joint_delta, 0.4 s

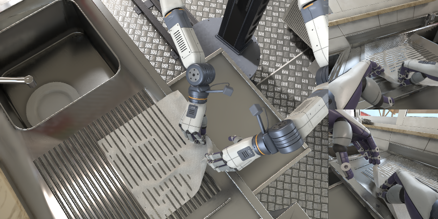R joints 83 -20 -97 45 -132 37 -94, 643 323 911, 9 51 -85, 96 17 21, 0, tips 16 42 125, 22 50 126, 5 48 126, -13 47 122, -28 49 109. L joints 62 58 -40 74 91 -71 6, 642 387 981, -5 -43 -90, -99 13 -1, 77, tips 15 -2 125, 21 -94 126, 4 -93 126, -13 -93 121, -27 -94 108. Torso joints 628. Camera 964 425 2056, -26 -22 -94, -69 73 2

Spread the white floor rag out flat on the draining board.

R500500500501499500501500t504541476i496475487m499488493r500501500l500500500 L497505505505508497502501t500502500i500501499m499499500r500500500l500499500
